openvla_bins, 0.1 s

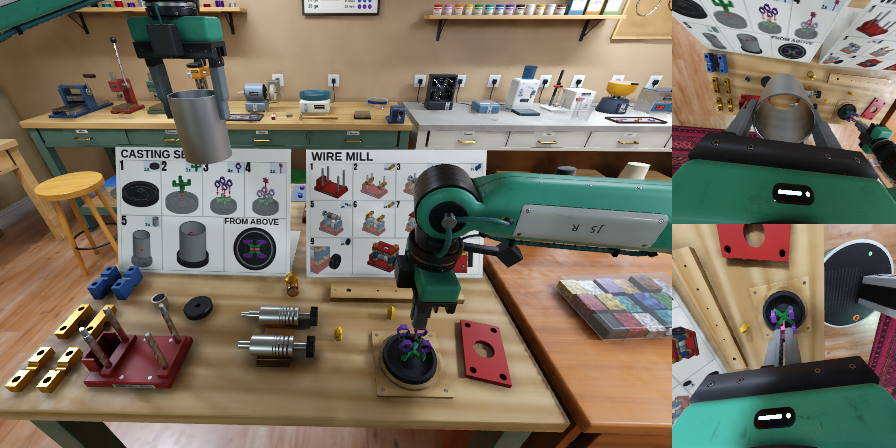R 130 146 470, 1 84 55, -2 55 -84, 5. L -219 -180 472, 0 83 56, 100 5 -8, 76. Base. Camera 1367, 0 -83 -55

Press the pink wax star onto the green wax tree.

128 130 129 128 128 128 0 128 128 128 128 128 128 152 128 128 128
